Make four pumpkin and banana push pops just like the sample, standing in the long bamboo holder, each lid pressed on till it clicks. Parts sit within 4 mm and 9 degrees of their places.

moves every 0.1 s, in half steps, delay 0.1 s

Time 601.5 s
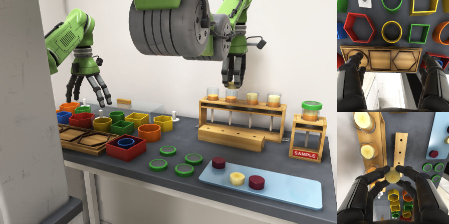C518 R552546469499600500458499409010t518487646i518514646m482514645r482485646e520508401 L430561479499600500589500455126t518574647i518426647m482426647r482574647e411523408

R514498570t500501500
R511512547m500498499
R507522526
R503524510
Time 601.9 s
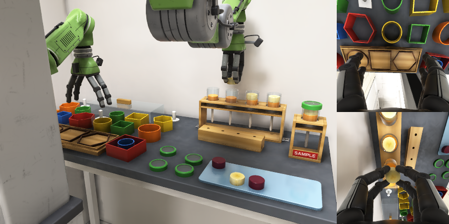C518 R555547483499600499457499410010t518487646i518514646m482514646r482485646e524502414 L430561479499600500589500455126t518574647i518426647m482426647r482574647e411523407

R501520498
hold
hold
hold
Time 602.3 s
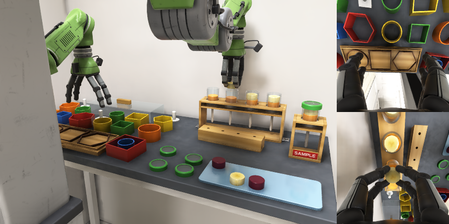C518 R555551484499600501457500410010t518487646i518514646m482514645r482485646e524504415 L430561479500600500589500455126t518574647i518426647m482426647r482574647e411523407

hold
R500500497
hold
R500500497
hold
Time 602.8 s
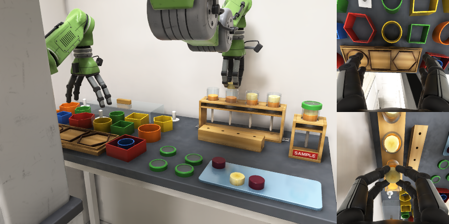C518 R555551484499600501457500410010t518487646i518514646m482514645r482485646e524504415 L430561479499600500589500455126t518574647i518426647m482426647r482574647e411523407

hold
R500500497
R500502497
R498502496
R498504496
R497504498
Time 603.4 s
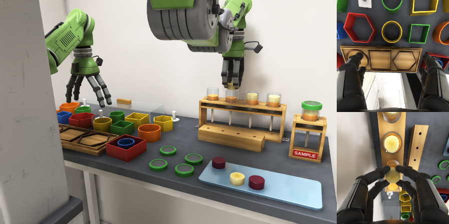C518 R555552483499600501457500410010t518487646i518514646m482514645r482485646e524505415 L430561479499600500589500455126t518574647i518426647m482426647r482574647e411523407

R498504499
hold
R500502497
hold
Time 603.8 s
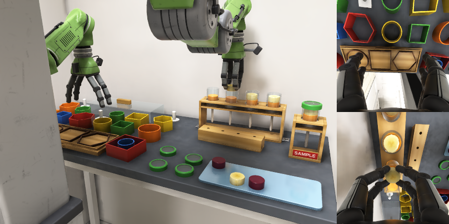C518 R555553484499600501457500410010t518487646i518514646m482514645r482485646e524505415 L430561479499600500589500455126t518574647i518426647m482426647r482574647e411523407

hold
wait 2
Rm501499500
R498496499m501499500
Rm501499500
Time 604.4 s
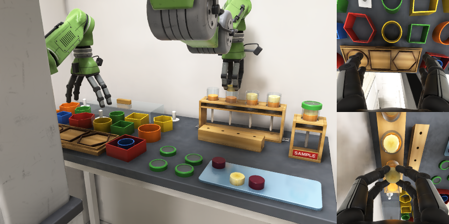C518 R555553483499600501457500410010t518487646i518514646m482514645r482485646e524505414 L430561479499600500589500455126t518574647i518426647m482426647r482574647e411523407

Ri501495498m501498499
Ri501495498m501498499
Ri501495498m501498499
Ri501496499r500505498
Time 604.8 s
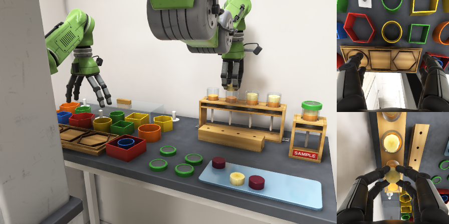C518 R555553484499600501457500410010t518487646i518514646m482514645r482485646e524505415 L430561479499600500589500455126t518574647i518426647m482426647r482574647e411523407

Rt500501500i500499500m500499500r500502500
Rt500499500i500501500m500501500r500499500
Rt500498500i500501500m500502500r500498500
Rt500497500i500502500m500503500r500498500
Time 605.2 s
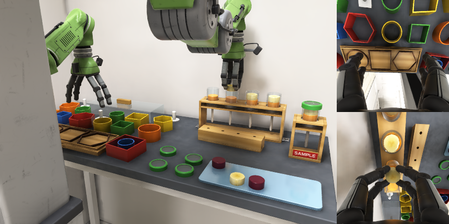C518 R555553484499600501457500410011t519487646i518515646m482514646r482484646e524505415 L430561479499600500589500455126t518574647i518426647m482426647r482574647e411523407

Rt500497500i500502500m500503500r500498500
Rt500493500i500506500m500506500r500494500
Rt500491500i500509500m500509501r500491500
Rm500507501r500493500
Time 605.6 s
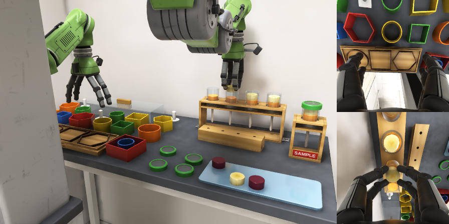C518 R555553484499600501457500410018t519483646i518517646m482518646r482481646e524505415 L430561479499600500589500455126t518574647i518426647m482426647r482574647e411523407

Rr500497500
hold
Rt500499500m500501500
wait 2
R500490497
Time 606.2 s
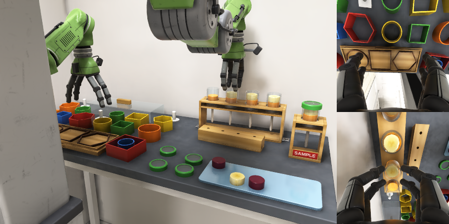C518 R555553484499600501457500410034t519475646i518525646m482525646r482475646e524505415 L430561479499600500589500455126t518574647i518426647m482426647r482574647e411523407

R501480493
R499478476
R495480458
R494488437
